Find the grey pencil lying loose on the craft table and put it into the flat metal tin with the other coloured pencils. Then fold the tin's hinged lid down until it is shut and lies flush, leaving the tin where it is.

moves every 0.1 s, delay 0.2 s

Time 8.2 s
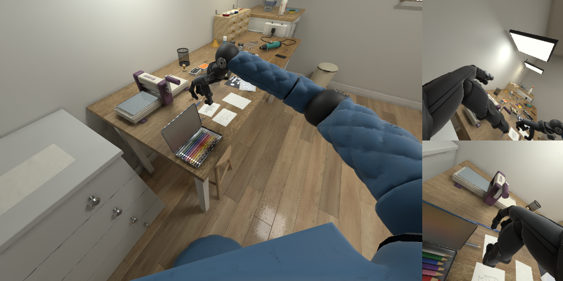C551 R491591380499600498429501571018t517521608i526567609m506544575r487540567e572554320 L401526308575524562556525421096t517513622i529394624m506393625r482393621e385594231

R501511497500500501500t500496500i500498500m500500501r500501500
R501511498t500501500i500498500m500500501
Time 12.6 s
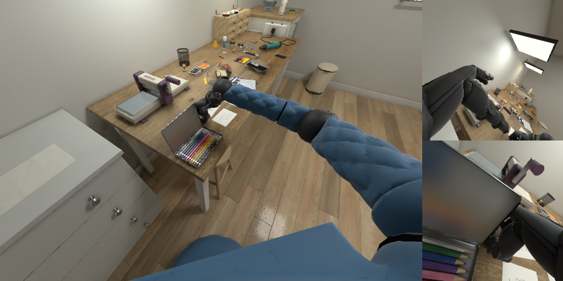C551 R488612376498600497430501571000t517536607i524552609m506544567r487541560e572565317 L401526308575524562556525421096t517513622i529394624m506393625r482393621e386594231

R514488520
R519488528
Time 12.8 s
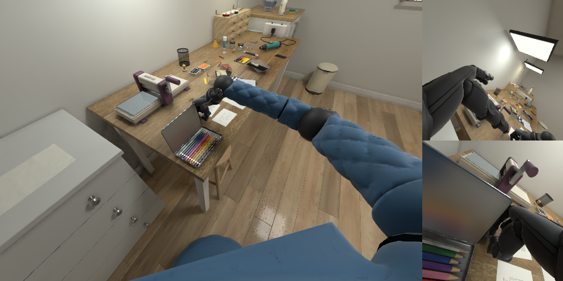C551 R490610378498600497430501571000t517536607i524552609m506544565r487542559e572564318 L401526308575524562556525421096t517513622i529394624m506393625r482393621e386594231

R521488532
R521488532i500494496m500501499r500501499
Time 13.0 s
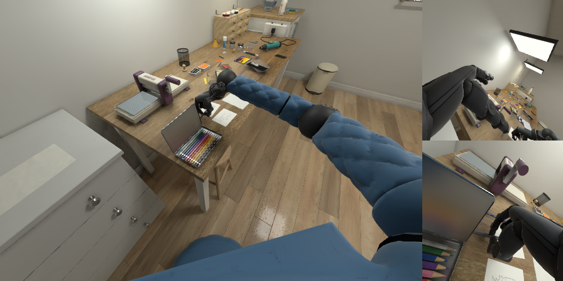C551 R494608385498600497430501571000t517536607i524552609m506544564r487542558e571562319 L401526308575524562556525421096t517513622i529394624m506393625r482393621e386594231

R518491525
R512493516
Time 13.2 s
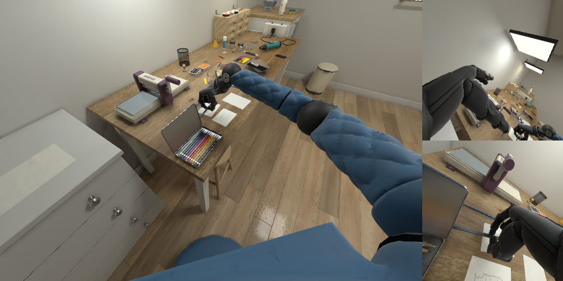C551 R499605392498600497430501571000t517536607i524552609m506544564r486543557e569559320 L401526308575524562556525421096t517513622i529394624m506393625r482393621e386594231

R507496508
hold
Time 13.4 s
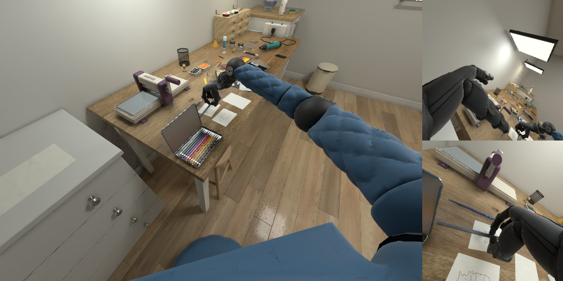C551 R501604396498600497430501571000t517536607i524552609m506545564r486543557e567558320 L401526308575524562556525421096t517513622i529394624m506393625r482393621e386594231

hold
hold
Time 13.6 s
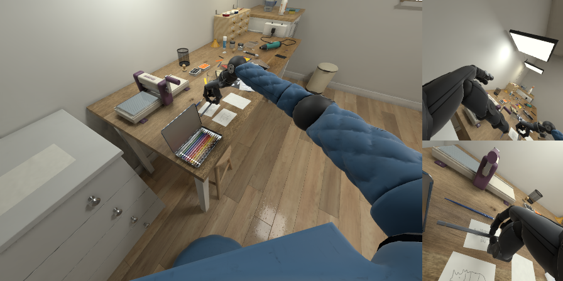C551 R502604397498600497430501571000t517536607i524552609m506545564r486543557e566557320 L401526308575524562556525421096t517513622i529394624m506393625r482393621e386594231

R508497494
R517494488
R529490481e539501495
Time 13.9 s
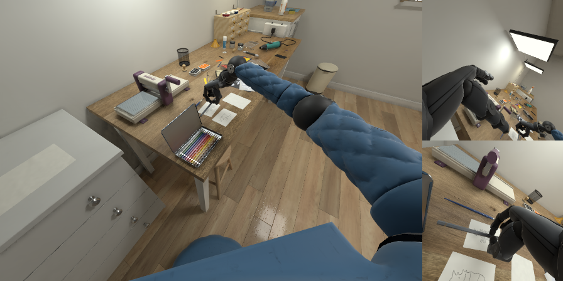C551 R502604397498600497429501571000t517536607i524552609m506545564r486543557e569558320 L401526308575524562556525421096t517513622i529394624m506393625r482393621e386594231

R535488473e548500490
R528489465500501500500e545501487
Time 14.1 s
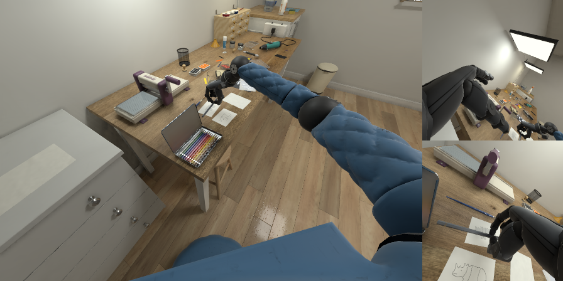C551 R507602394498600497430500571000t517536607i524552609m506545564r486543557e578558319 L401526308575524562556525421096t517513622i529394624m506393625r482393621e386594230

R514490459
R496494454499501500500
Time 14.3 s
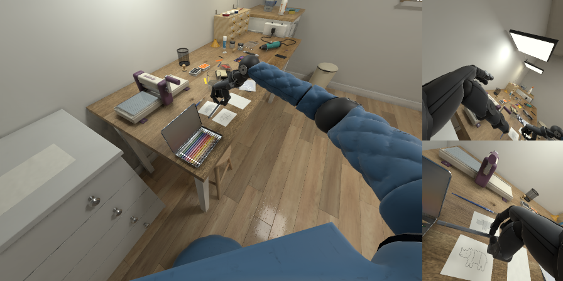C551 R514600387498600498430500571000t517536607i524552609m506545564r486543557e589558315 L401526308575524562556525421096t517513622i529394624m506393625r482393621e386595230

R482495452
R476496451499501500500
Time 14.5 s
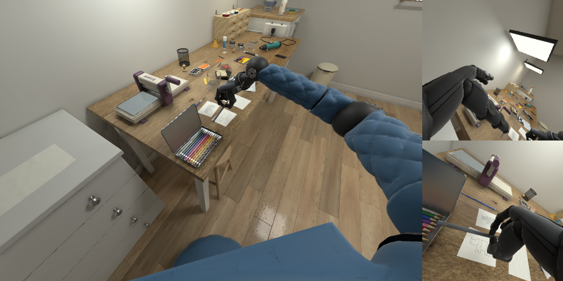C551 R516598378498600498431500572000t517536607i524552609m506545564r486543557e595559313 L401527308575524562556525421096t517513622i529394624m506393625r482393621e385595231

R474496452499502500500
R473497453499502500500
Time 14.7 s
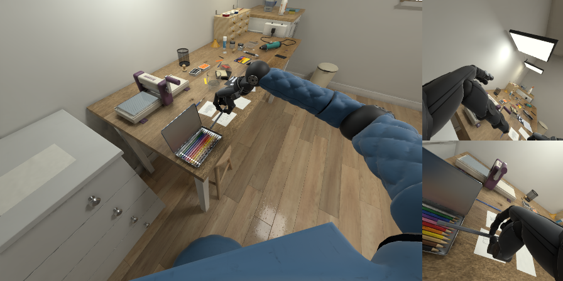C551 R511598367498600498431500572000t517536607i524552609m506545564r486543557e596560312 L401527308575524562556525421096t517513622i529394624m506393625r482393621e386595231

R475497456e489503505
R482497466
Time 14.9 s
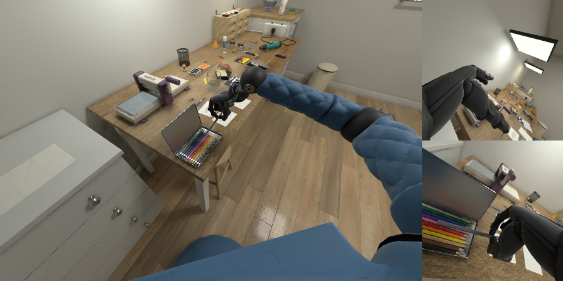C551 R505597357498600498432500574000t517536607i524552609m506545564r486543557e594561312 L401527308575524562556525421096t517513622i529394624m506393625r482393621e386595231

R489497478499501500500
R495498489
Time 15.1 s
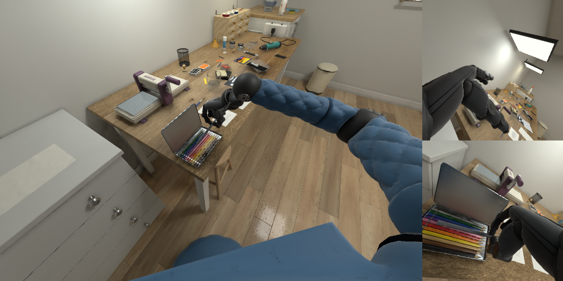C551 R500596348498600498433500574000t517536607i524552609m506545564r486543557e593561313 L401526308575524562556525421096t517513622i529394624m506393625r482393621e385594231

hold
hold
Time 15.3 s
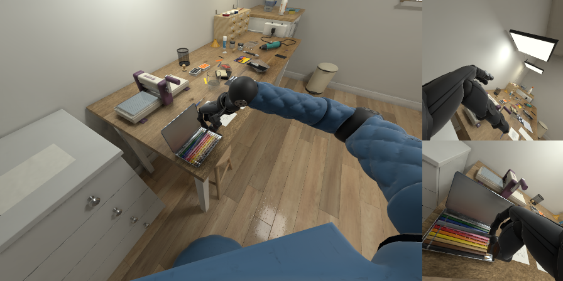C551 R498596344498600497434501575000t517536607i524552609m506545564r486543557e591562314 L401526308575524562556525421096t517513622i529394624m506393625r482393621e385594231

hold
R500507500500499500500
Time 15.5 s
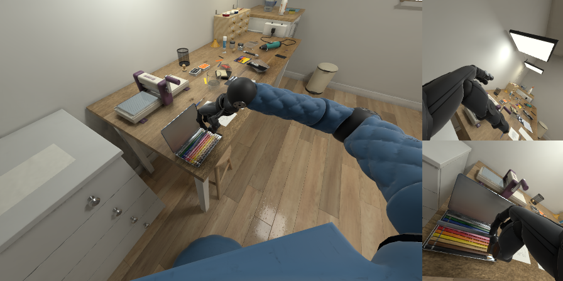C551 R498596344498600497434501575000t517536607i524552609m506545564r486543557e591562314 L401526308575524562556525421096t517513622i529394624m506393625r482393621e385594231

R500517499499499500500
R500526499499499501500
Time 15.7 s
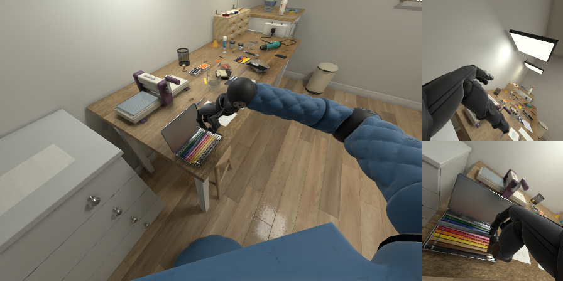C551 R497596344498600497433501575000t517536607i524552609m506545564r486543557e591562313 L401526308575524562556525421096t517513622i529394624m506393625r482393621e385594231

R499530499499500501500
R500524499499500501500
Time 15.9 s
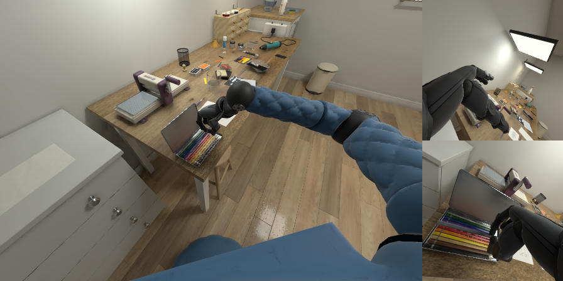C551 R497601344498600496433502574000t517536607i524552609m506545564r486543557e592565312 L401526308575524562556525421096t517513622i529394624m506393625r482393621e385594231

R500514499
R501509500
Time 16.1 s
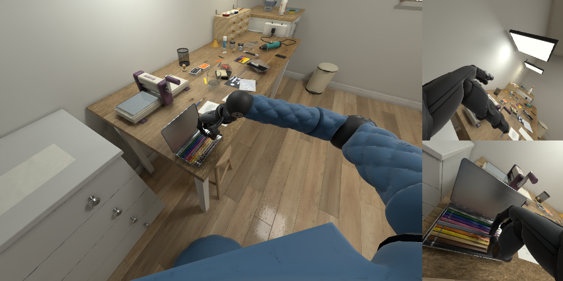C551 R497608344497600495433502574000t517536607i524552609m506545564r486543557e591568311 L401526308575524562556525421096t517513622i529394624m506393625r482393621e385594231

R501507499
R501503499
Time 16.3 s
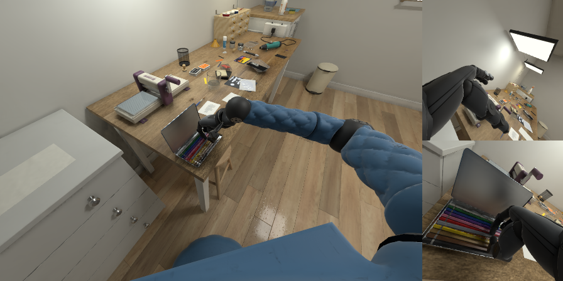C551 R497611344497600495433502574000t517536607i524552609m506545564r486543557e592569310 L401526308575524562556525421096t517513622i529394624m506393625r482393621e385594231

hold
hold
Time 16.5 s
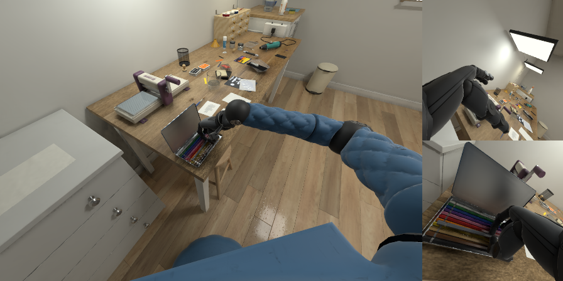C551 R497613344497600495433502574000t517536607i524552609m506545564r486543557e592570310 L401526308575524562556525421096t517513622i529394624m506393625r482393621e385594231

R501497499500501500500
R500496499t502506498i499493495
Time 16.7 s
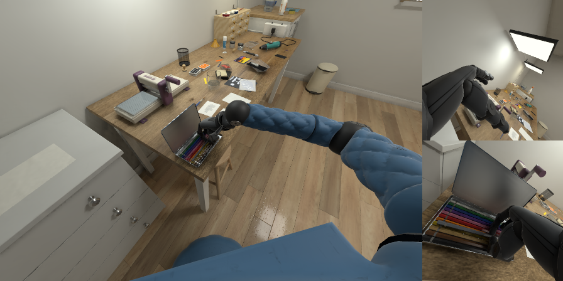C551 R497613344497600495433502574000t517536607i524552609m506545564r486543557e592570310 L401526308575524562556525421096t517513622i529394624m506393625r482393621e385594231

R500496500500502500500
R501498500500503500500
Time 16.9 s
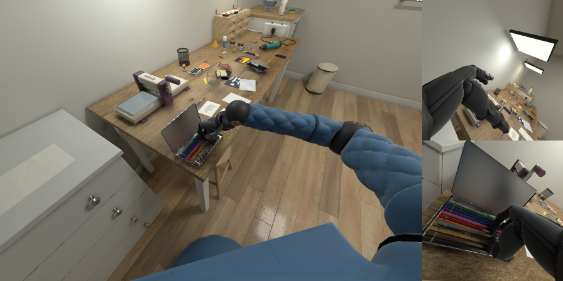C551 R497612344497600495433502574000t517536607i524552609m506545564r486543557e592570310 L401526308575524562556525421096t517513622i529394624m506393625r482393621e385594231

R501500499
R500501499
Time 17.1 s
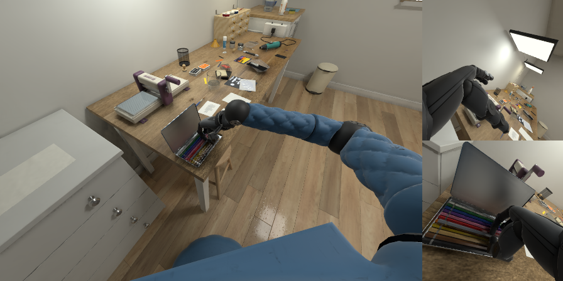C551 R497612344497600495435502576000t517536608i524552609m506545564r486543557e591570310 L401526308575524562556525421096t517513622i529394624m506393625r482393621e385594231

R500501499
R501500499t502504498i500495496
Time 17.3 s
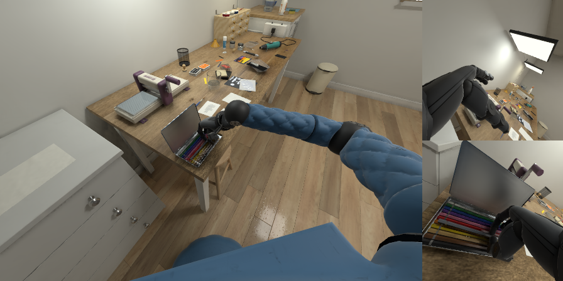C551 R497613344497600495435502576000t517536608i524552609m506545564r486543557e591570310 L401526308575524562556525421096t517513622i529394624m506393625r482393621e385594231

Rt501501500i500498499
R501498499t500499500i500501500
